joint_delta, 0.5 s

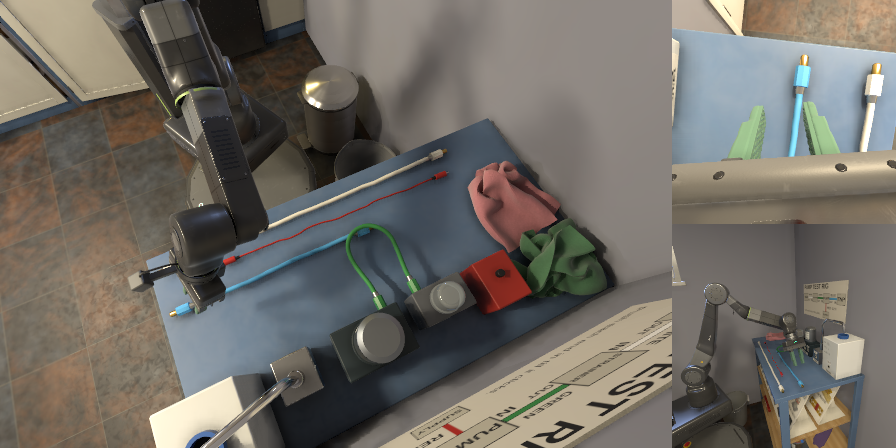R joints 30 31 81 -27 63 84, 446 -396 99, -10 -41 -91, -97 23 0, 36. Torso joints 281. Base. Camera 727 -316 785, -23 28 -93, 77 64 0

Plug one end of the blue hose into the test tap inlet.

R548530492489512574500 B500500500
